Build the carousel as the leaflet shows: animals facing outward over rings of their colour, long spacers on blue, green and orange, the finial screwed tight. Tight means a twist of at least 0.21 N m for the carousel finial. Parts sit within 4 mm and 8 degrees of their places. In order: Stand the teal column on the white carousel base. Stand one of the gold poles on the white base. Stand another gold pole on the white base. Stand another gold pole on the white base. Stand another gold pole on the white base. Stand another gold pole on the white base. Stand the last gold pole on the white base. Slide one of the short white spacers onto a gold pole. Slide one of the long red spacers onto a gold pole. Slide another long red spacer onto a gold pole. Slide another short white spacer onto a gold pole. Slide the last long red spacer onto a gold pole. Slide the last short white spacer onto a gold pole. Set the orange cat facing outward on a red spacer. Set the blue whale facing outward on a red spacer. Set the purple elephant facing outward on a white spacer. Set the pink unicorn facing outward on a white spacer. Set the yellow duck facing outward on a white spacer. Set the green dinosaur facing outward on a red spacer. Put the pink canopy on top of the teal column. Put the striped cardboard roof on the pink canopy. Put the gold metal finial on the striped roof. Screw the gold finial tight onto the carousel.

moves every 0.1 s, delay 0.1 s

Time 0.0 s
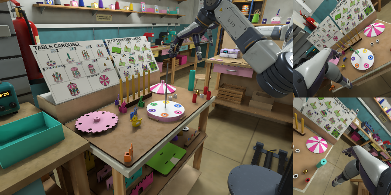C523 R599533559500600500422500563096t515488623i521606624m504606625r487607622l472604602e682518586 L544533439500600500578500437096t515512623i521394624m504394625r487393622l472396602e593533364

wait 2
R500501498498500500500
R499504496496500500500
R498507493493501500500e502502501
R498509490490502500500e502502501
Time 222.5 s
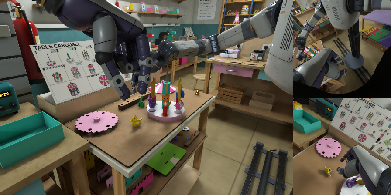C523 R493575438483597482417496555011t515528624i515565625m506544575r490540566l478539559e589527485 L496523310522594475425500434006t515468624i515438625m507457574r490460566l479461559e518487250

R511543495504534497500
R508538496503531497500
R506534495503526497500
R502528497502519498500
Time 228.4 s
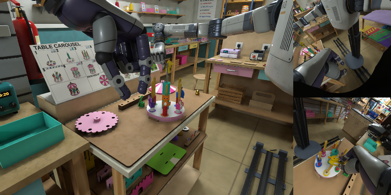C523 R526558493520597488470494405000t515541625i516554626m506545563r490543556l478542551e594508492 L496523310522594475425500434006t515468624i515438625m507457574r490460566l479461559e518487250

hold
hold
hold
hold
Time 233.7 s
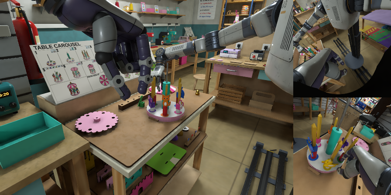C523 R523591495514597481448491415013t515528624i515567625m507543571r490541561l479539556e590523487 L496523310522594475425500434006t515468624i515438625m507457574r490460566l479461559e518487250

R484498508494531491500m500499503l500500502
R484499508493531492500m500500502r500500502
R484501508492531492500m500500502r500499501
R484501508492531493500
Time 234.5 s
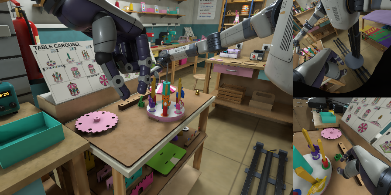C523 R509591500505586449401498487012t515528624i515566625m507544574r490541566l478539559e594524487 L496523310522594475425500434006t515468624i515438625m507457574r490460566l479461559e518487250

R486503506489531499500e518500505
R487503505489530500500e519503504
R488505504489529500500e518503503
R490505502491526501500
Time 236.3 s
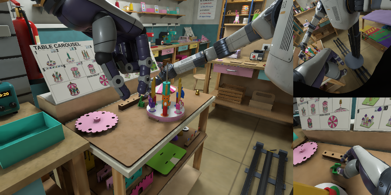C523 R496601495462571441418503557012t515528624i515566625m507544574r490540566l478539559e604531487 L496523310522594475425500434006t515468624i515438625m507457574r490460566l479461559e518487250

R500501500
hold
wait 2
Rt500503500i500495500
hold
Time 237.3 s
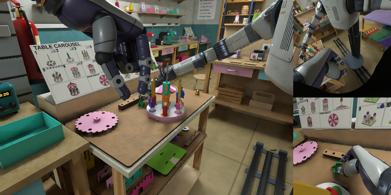C523 R495604493461571441418503557006t515531625i515560626m507544574r490540566l478539559e604532486 L496523310522594475425500434006t515468624i515438625m507457574r490460566l479461559e518487250

Rt500506500i501495500
Ri500495500
Rt500505500i500495500
Rt500506500
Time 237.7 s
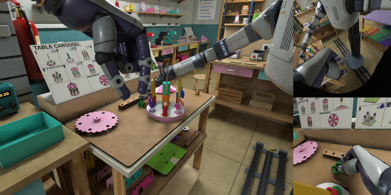C523 R495604493461571441418503557000t515537625i516554626m507544574r490540566l478539559e604532486 L496523310522594475425500434006t515468624i515438625m507457574r490460566l479461559e518487250

R500494500t500506498i501494498m500500499
R500483500t501511496i502489496m500500497r500500497l501501498
R500468500t502516493i503485493
R500456499i502488495m500500497r500500497l501501497e509463517
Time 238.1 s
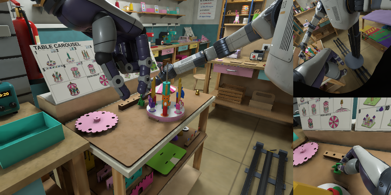C523 R495600493461571441418503557000t515537625i517550625m507544573r490541565l479539559e604530487 L496523310522594475425500434006t515468624i515438625m507457574r490460566l479461559e518487250

R501446499500501500500i502490496m500500497r500500497l501500497
R502439499500502500500t502517494m500500497r500500497
R506437498499505500500i502488494m500500497r500500497l500500498
R513436496499507501500t502514495i501487494m500500497r500500497l500500498
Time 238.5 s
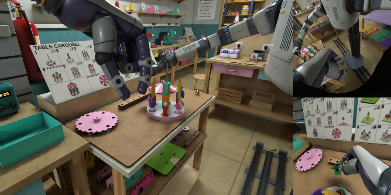C523 R496579493460571442419503559000t515539624i518552626m507544569r490540561l479540555e609515494 L496523310523594475425500434006t515468624i515438625m507457574r490460566l479461559e518487250

R521439494498509501500
R526444492498509501500m500500497r500501497l500501498
R530453490498508501500
R532466490499507501500t503514495m500500497l500501498
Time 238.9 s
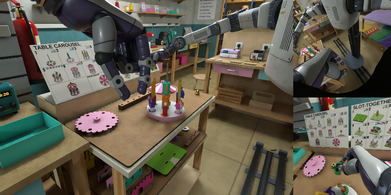C523 R504556491453570446427503568000t514539624i516553625m507544566r490541558l479540553e620498497 L496523310523594475425500434006t515468624i515438625m507457574r490460566l479461559e518487250

R528483491499506501500
R520501493499504501500m500501498r499501499l500501499
R511511496499502500500
hold
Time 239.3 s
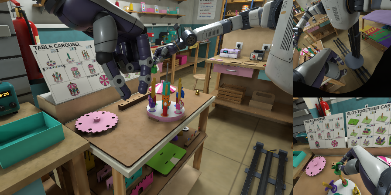C523 R513551488448568449432502573000t514539624i516553625m507544563r490542557l478541551e634495496 L496523310522594475425500434006t515468624i515438625m507457574r490460566l479461559e518487250

hold
hold
hold
hold
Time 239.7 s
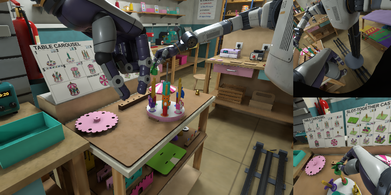C523 R514553488448568449432503573000t514539624i516553625m507545563r490542556l478542551e635495496 L496523310522594475425500434006t515468624i515438625m507457574r490460566l479461559e518487250

hold
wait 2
R500500499500501500500
R500503499500504499500
R500505499499507497500
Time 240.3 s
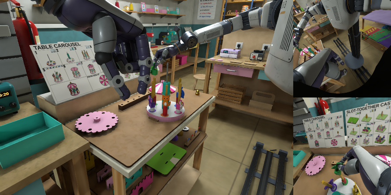C523 R514553488448568449432503573000t514539624i516553625m507545563r490542556l478542551e635495496 L496523310522594475425500434006t515468624i515438625m507457574r490460566l479461559e518487250

R500506500499507497500
R499506500
R499507500500502500500
R500507500
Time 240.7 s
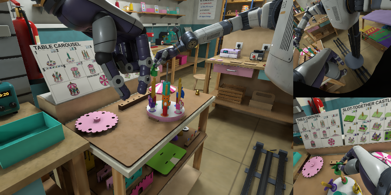C523 R514555488446570453438505578000t514539624i516553625m507545563r490542556l478542551e634496496 L496523310522594475425500434006t515468624i515438625m507457574r490460566l479461559e518487250

R501507500
R500506500
R500506500
R499506500
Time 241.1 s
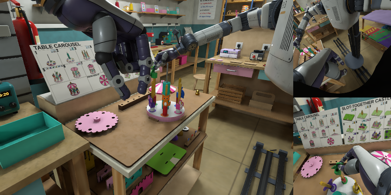C523 R514557488445569453439505579000t514539624i516553625m507545563r490542556l478542551e633496496 L496523310522594475425500434006t515468624i515438625m507457574r490460566l479461559e518487250

R500507500
R500507500
R501507500
R500506500
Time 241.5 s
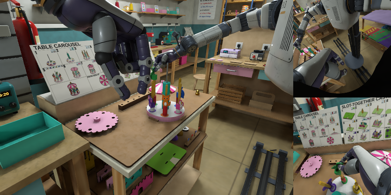C523 R513560488445569453439505579000t514539624i516553625m507545563r490542556l478542551e632497496 L496523310522594475425500434006t515468624i515438625m507457574r490460566l479461559e518487250

R500506500
R500506500
R500506500t504514495r500501499
hold
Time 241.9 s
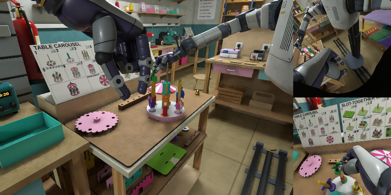C523 R514562488445569453439505579000t514539624i516553625m507545563r490542556l478542551e631497496 L496523310522594475425500434006t515468624i515438625m507457574r490460566l479461559e518487250

hold
hold
hold
hold
R500511500504498497500e493498502
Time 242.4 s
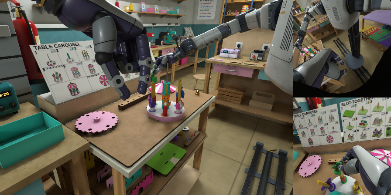C523 R513563488445569453439505579000t515539624i516553625m507545563r490543556l478542551e631498496 L496523310522594475425500434006t515468624i515438625m507457574r490460566l479461559e518487250

R500523499507497495500
R500534499506497495500
R500538500
R500534500
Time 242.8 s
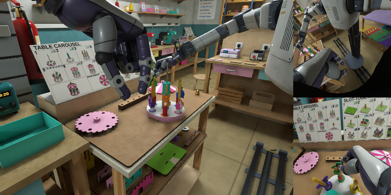C523 R514570487450575456437503577000t515539624i516552625m507545563r490543556l478542551e627498497 L496523310522594475425500434006t515468624i515438625m507457574r490460566l479461559e518487250

R500526500
R501513500
R501505500
R500500500
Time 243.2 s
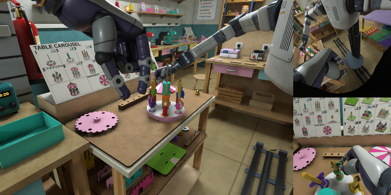C523 R514581488451575456436504577000t515539624i516553625m507545563r490543556l478542551e624503497 L496523310522594475425500434006t515468624i515438625m507457574r490460566l479461559e518487250

hold
hold
R500503500
R500506500
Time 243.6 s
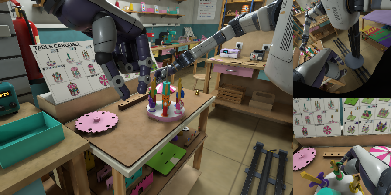C523 R514581488451575456436504577000t515539624i516552625m507545563r490543556l478542551e624503497 L496523310522594475425500434006t515468624i515438625m507457574r490460566l479461559e518487250

hold
hold
hold
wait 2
R500500501499500501500t501507498i501493498
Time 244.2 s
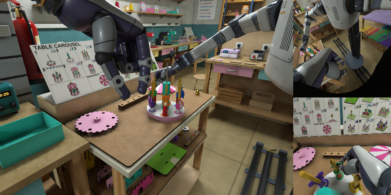C523 R514583487451575456436504577000t515539624i516553625m507545563r490543556l478542551e623504497 L496523310522594475425500434006t515468624i515438625m507457574r490460566l479461559e518487250

Rt501500500i500499500
Rt500498500i500502500
R500498499501500499500t500496500i499504500
R500488499t500493499i499508499m500500502r500499502l500499501
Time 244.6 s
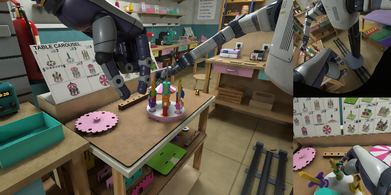C523 R514583488450574455436504577000t515537624i516554626m507545563r490543556l478542551e624504496 L496523310522594475425500434006t515468624i515438625m507457574r490460566l479461559e518487250

R500474499t500494500i499508500m500497504r500497503l500500503
R500458501t500497500m500499507r500498506l500499503
R497449497i500502500m500500504r500499504l501498506
R482456487502501498500m500500503
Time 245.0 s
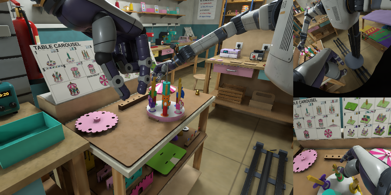C523 R514572488451575456437503577007t515531624i515562626m507543568r490540560l478541554e626500497 L496523310522594475425500434006t515468624i515438625m507457574r490460566l479461559e518487250

R465472475505501495500m500500502r500501504e466492503
R449494465507501492500l500500502e440499501
R442508463508501492500m499500502l500500502e427503496
R442520462507502492500m499500502r500500502
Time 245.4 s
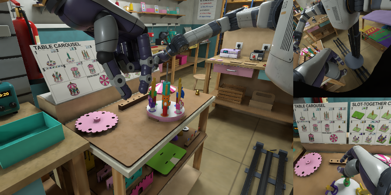C523 R500563479456581462438503578006t515532624i516562625m507543570r490541564l478539559e617496497 L496523310522594475425500434006t515468624i515438625m507457574r490460566l479461559e518487250

R444522463508502493500m500500502
R446525462508502492500m500500502r500499501
R446526463508502493500m500500502e426511467
R445528462507502493500m500501502e427511459
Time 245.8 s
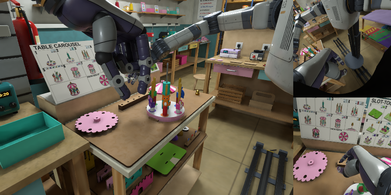C523 R479572465464589471440501580006t515532624i516562625m506543573r490541566l478539560e587501491 L496523310522594474425500434006t515468624i515438625m507457574r490460566l479461559e518487250

R446529464506502494500
R448530465504502496500
R452530468
R459530472
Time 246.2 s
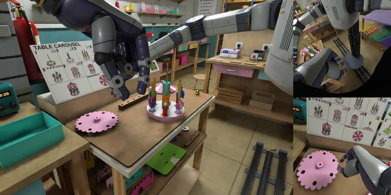C523 R459583451470593478442500581006t515532624i516562625m506544574r490540566l478539560e562506474 L496523310522594475425500434006t515468624i515438625m507457574r490460566l479461559e518487250

R467529478
R476526485e479518463
R484523490
R492514496
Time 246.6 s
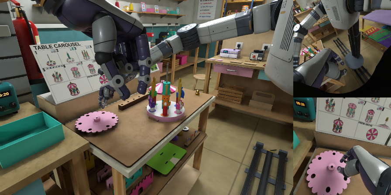C523 R446594443470593478442500581006t515532624i516562625m506544574r490540566l478539560e549516457 L496523310522594475425500434006t515468624i515438625m507457574r490460566l479461559e518487250

R498507499
hold
hold
hold
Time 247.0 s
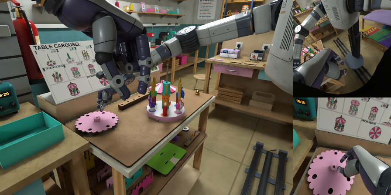C523 R445597442469593478442500581006t515532624i516562625m506544574r490540566l478539560e548518453 L496523310522594475425500434006t515468624i515438625m507457574r490460566l479461559e518487250

hold
R495513497t500493500i499507500
R491525493500499500500t500483500i499518500
R490532491
R491526493i500511500
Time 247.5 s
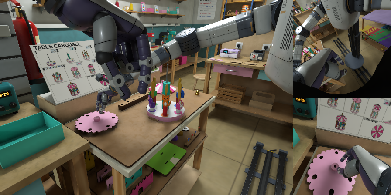C523 R444601441470593478441500581016t515526624i515568625m506544574r490540566l478539560e546521448 L496523310522594475425500434006t515468624i515438625m507457574r490460566l479461559e518487250

R495516496
R498506498t500498500
hold
hold
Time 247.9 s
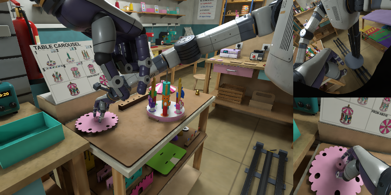C523 R441608439470593478441500581032t515515624i515579625m506544574r490540566l478539560e545527439 L496523310522594475425500434006t515468624i515438625m507457574r490460566l479461559e518487250

hold
hold
Rt500506500i500495500
hold
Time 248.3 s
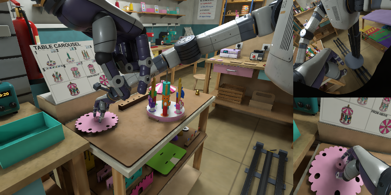C523 R441608439470593478441500581033t515514624i515579625m506544574r490540566l478539560e545527439 L496523310522594475425500434006t515468624i515438625m507457574r490460566l479461559e518487250

Ri500495500
Rt500504500i500495500
Rt500504500i500495500
Ri500495500
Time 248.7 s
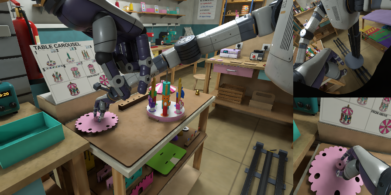C523 R441608439469593478441500581023t515520624i515573625m506544574r490540566l478539560e545527439 L496523310522594475425500434006t515468624i515438625m507457574r490460566l479461559e518487250

Rt500504500i500495500
Rt500504500i500495500
Rt500504500i500495500
Rt500499500i500495500
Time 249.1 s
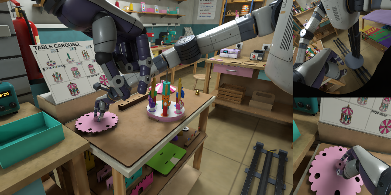C523 R441608439469593478441500581017t515524625i515567626m506544574r490540566l478539560e545527439 L496523310522594475425500434006t515468624i515438625m507457574r490460566l479461559e518487250

Rt500504499i500496499
Rt501512497i502489497m500500497r500500498l501500498
Rt502520494i503483494r500500497
Rt502521494i503482494m500500497l501500497
R500498500t501521494i502481493m500500497r500500497l501500497
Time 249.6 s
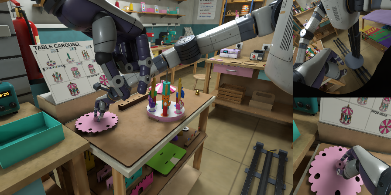C523 R441608439469593478441500581014t515525624i516565625m507544572r490540564l479539558e545527439 L496523310522594475425500434006t515468624i515438625m507457574r490460566l479461559e518487250

R501487500m500500497r500500497
R504474501t502520495m500500497l501500498
R511457505m500500497r500500497l500500498e507466545
R521447508
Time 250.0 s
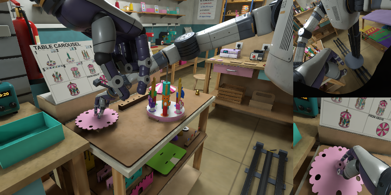C523 R442602439469593478441499581014t514526624i515564625m507544569r490540561l479539555e545524444 L496523310523594475425500434006t515468624i515438625m507457574r490460566l479461559e518487250

R530439511i503482494m500500497r500501497l500500498
R536439512e527458554
R540439514500496499500m500500497r500501498l500501498e532458551
R542441515500491499500e538460548
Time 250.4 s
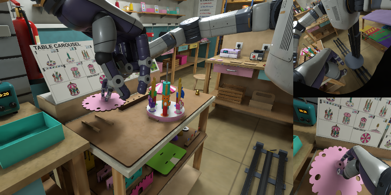C523 R452583443469593479441499581014t514526624i515565625m507544566r490541558l479539553e553509464 L496523310523594475425500434006t515468624i515438625m507457574r490460566l479461559e518487250

R544444516500485499500e549464548
R546445518499479500500m500501498r500501499l500501499e555466544 Le500500500
R548448519499476499500e560469540 Le500501500
R550450519499475500500e564472534
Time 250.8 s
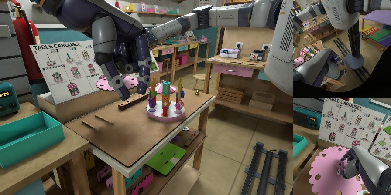C523 R471559450474593473426499567014t514526624i515565625m507545563r490541557l478541552e570495482 L496523310523594475425500434006t515468624i515438625m507457574r490460566l479461559e518487250

R553453519500474500500r499501499l500501499
R556457520500474500500
R557461522500475500500
R560467523499475500500
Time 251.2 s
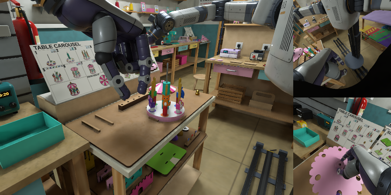C523 R492542457484593467408499540015t514526624i515565625m507545562r490542556l478542551e595486494 L496523310522594475425500434006t515468624i515438625m507457574r490460566l479461559e518488250

R561475523499475500500
R562483523499475499500
R556494521500477500500
R549504519500480500500
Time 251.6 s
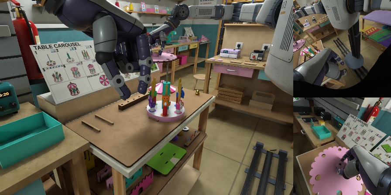C523 R512533464494593464401499513014t514526624i515564625m507545562r490542556l478542550e620488497 L496523310522594475425500434006t515468624i515438625m507457574r490460566l479461559e518488250

R534514513499485500500
R520518509499489499500
R508514504t504521494r500501500
R502506502500497500500
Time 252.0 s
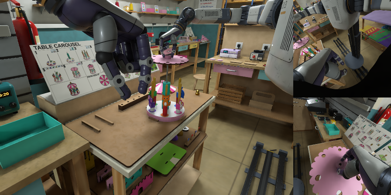C523 R527537469502593463400499492014t514526624i515564625m507545562r490542556l478542550e632492496 L496523310522594475425500434006t515468624i515438625m507457574r490460566l479461559e518488250

hold
hold
hold
hold
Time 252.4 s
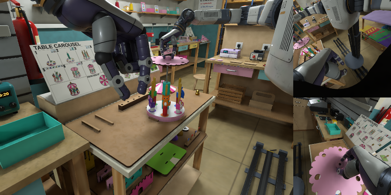C523 R528539470503593463401499489015t516526624i515564625m507545562r490543556l478542550e632492496 L496523310522594475425500434006t515468624i515438625m507457574r490460566l479461559e518488250

hold
R500501500499501500500
R500503500498502500500
R500505501498503500500
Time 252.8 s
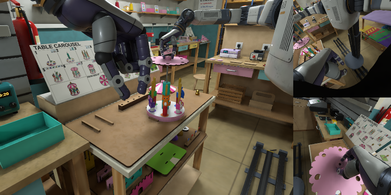C523 R528539470503593462401499490015t516526624i515564625m507545562r490543556l478542550e632492496 L496523310522594475425500434006t515468624i515438625m507457574r490460566l479461559e518488250

R500506501498503500500
R500507501
R500507500t501520494
R500506500
